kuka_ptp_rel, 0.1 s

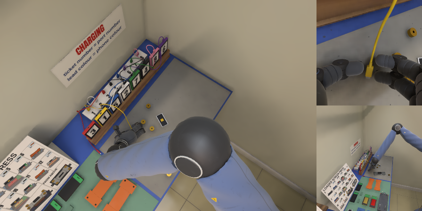R joints -38 133 -15 102 -56 0 -74, 503 -890 838, -22 -55 -81, -93 -14 35, 18, tips 0 -21 159, 15 19 161, -15 19 161. Torso joints 595. Base. Camera 427 -610 1880, -8 -35 -94, -98 19 1

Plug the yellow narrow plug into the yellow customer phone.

PTP_REL {A1 0.18, A2 -0.05, A3 -0.17, A4 0.06, A5 0.02, A6 -0.04, A7 -0.08}
GRIP(7.3)
SET_thumb({thumb_x 0.0, thumb_y 2.0, thumb_z 0.0})
SET_index({index_x 0.0, index_y -2.5, index_z 0.0})
SET_middle({middle_x 0.0, middle_y -2.0, middle_z 0.0})
